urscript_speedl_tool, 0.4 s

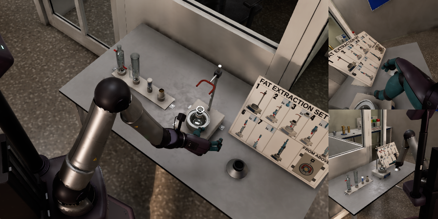R 225 1164 667, 56 52 65, 75 1 -66, 67, tips 15 6 124, 23 88 126, 7 88 125, -10 40 66, -21 39 60. Camera 1313, 3 83 56, 100 -3 0

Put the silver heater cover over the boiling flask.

speedl(in_tool([-0.073, 0.174, 0.047, -0.06, -0.48, 0.06]), a=5)
rq_move(74)
set_thumb([0.000, 0.000, 0.000])
set_index([0.000, 0.000, 0.000])
set_middle([0.000, 0.000, 0.000])
set_ring([0.000, 0.000, 0.000])
set_little([0.000, 0.000, 0.000])
